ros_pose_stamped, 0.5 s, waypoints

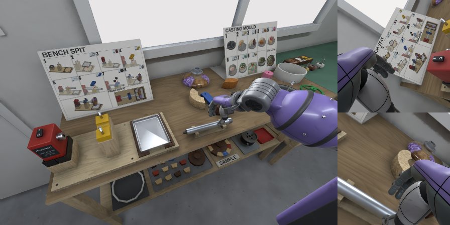R 450 -352 68, 0 0 -100, 100 -7 0, 38, tips 15 20 124, 23 73 125, 6 73 125, -10 40 66. L 515 331 252, 41 9 -91, -71 65 -26, 89, tips 15 5 124, 21 -98 126, 4 -99 125, -13 -99 122. Base. Head -22 45. Camera 163 -30 493, 65 -26 -71, -37 -93 0
right_pose: {position: {x: 0.4501, y: -0.3522, z: 0.0681}, orientation: {x: 0.732, y: 0.681, z: 0.001, w: 0.001}}
right_gripper: {position: 0.0380}
right_thumb: {thumb_x: 0.0151, thumb_y: 0.0202, thumb_z: 0.1239}
right_index: {index_x: 0.0234, index_y: 0.0731, index_z: 0.1253}
right_middle: {middle_x: 0.0065, middle_y: 0.0734, middle_z: 0.1253}
right_ring: {ring_x: -0.0103, ring_y: 0.0402, ring_z: 0.0665}
left_pose: {position: {x: 0.5150, y: 0.3307, z: 0.2516}, orientation: {x: -0.413, y: 0.885, z: -0.047, w: 0.211}}
left_gripper: {position: 0.0888}
left_thumb: {thumb_x: 0.0155, thumb_y: 0.0053, thumb_z: 0.1242}
left_index: {index_x: 0.0214, index_y: -0.0984, index_z: 0.1256}
left_middle: {middle_x: 0.0036, middle_y: -0.0986, middle_z: 0.1249}
left_ring: {ring_x: -0.0130, ring_y: -0.0993, ring_z: 0.1219}
base: {forward: 0.0000, left: 0.0000, turn_left: 0.000}
head: {pan: -0.377, tilt: 0.792}

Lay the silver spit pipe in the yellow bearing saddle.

right_pose: {position: {x: 0.4498, y: -0.3496, z: 0.0282}, orientation: {x: 0.731, y: 0.682, z: 0.000, w: 0.001}}
right_gripper: {position: 0.0384}
right_thumb: {thumb_x: 0.0152, thumb_y: 0.0201, thumb_z: 0.1239}
right_index: {index_x: 0.0234, index_y: 0.0737, index_z: 0.1250}
right_middle: {middle_x: 0.0065, middle_y: 0.0728, middle_z: 0.1254}
right_ring: {ring_x: -0.0103, ring_y: 0.0402, ring_z: 0.0666}
left_gripper: {position: 0.0895}
left_index: {index_x: 0.0205, index_y: -0.0988, index_z: 0.1250}
left_ring: {ring_x: -0.0130, ring_y: -0.0991, ring_z: 0.1219}
base: {forward: 0.0000, left: -0.0001, turn_left: 0.000}
